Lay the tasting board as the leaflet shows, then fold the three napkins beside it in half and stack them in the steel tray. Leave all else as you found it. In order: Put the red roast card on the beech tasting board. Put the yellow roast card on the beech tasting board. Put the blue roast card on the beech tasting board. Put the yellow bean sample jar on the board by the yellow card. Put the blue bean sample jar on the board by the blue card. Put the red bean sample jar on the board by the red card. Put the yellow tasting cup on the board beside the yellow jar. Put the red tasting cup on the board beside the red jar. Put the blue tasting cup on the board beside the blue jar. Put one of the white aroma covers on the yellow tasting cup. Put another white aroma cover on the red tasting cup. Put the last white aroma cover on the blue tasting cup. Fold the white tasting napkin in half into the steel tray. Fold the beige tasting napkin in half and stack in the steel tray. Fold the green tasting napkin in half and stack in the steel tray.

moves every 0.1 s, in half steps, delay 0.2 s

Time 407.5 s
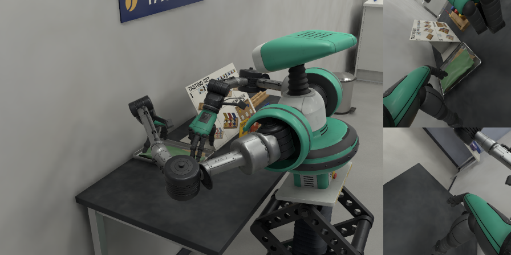C525 R507670573491599510451504413096t515488623i524606624m506606625r490540566l479539559e556639666 L463669588477596516450502413096t515512623i524395625m507394626r490460566l478461560e491645488

R537472467499500503500 L532472453496498497500
R530478472 L525476462496500497500
R522484481498498501500 L517482473
R514490488 L510488481497500499500
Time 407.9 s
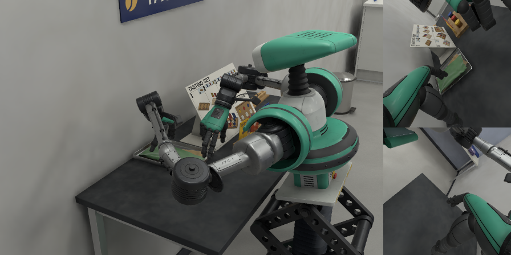C525 R516663566489599509451502413096t515488623i524606624m506606625r490540566l479539559e554635663 L471663577478597513450500413096t515512623i524396625m507394626r490460566l478461560e497642478

R508494494
hold
L500498500
hold
